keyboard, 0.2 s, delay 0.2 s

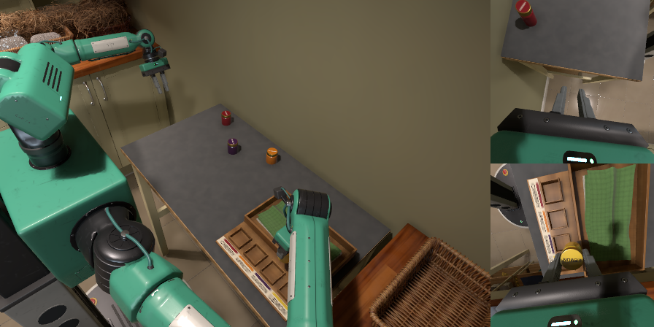R 131 741 428, -9 99 10, 76 1 65, 41. L -331 734 1172, 28 90 -33, -77 0 -64, 22. Base. Camera 863, 2 71 71, 100 -3 0

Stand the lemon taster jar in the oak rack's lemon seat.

R> d5 f18 s20 x12
